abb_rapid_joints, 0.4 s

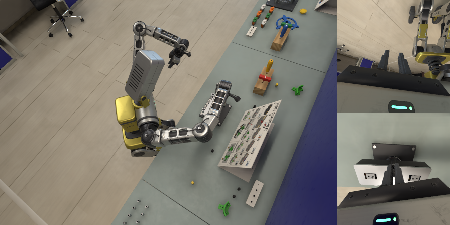R joints 109 19 -99 73 -72 93 82, 513 -82 117, 0 0 -100, -49 -87 0, 7. L joints -20 134 21 114 -43 100 18, 273 319 144, -51 13 -85, -25 -97 0, 26. Torso joints 303. Base. Camera 196 -696 1316, -1 48 -88, 97 -22 -13
T_ROB_R: MoveAbsJ [108.6,18.9,-98.8,72.7,-72.5,92.8,82.1], vmax, fine, tool0;
T_ROB_R: g_MoveTo 7.1;
T_ROB_L: MoveAbsJ [-20.4,134.0,21.2,114.2,-43.2,100.1,18.3], vmax, fine, tool0;
T_ROB_L: g_MoveTo 25.7;
Set_torso [302.7];
Set_base [0.0,0.0,0.0];

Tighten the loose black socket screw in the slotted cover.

T_ROB_R: MoveAbsJ [112.0,18.3,-104.6,72.7,-68.0,89.5,132.9], vmax, fine, tool0;
T_ROB_R: g_MoveTo 0.0;
T_ROB_L: MoveAbsJ [-20.4,134.0,21.2,114.1,-43.2,100.2,18.2], vmax, fine, tool0;
